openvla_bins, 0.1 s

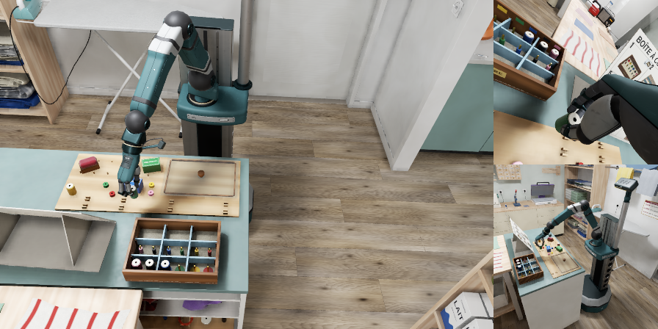R -386 84 1274, -6 67 74, -35 68 -64, 20, tips 15 28 125, 21 63 125, 4 65 126. Base. Camera 1133, 6 -68 -73

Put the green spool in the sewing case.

139 139 118 127 123 124 14 128 128 128 128 128 128 128 128 128 128 128 128
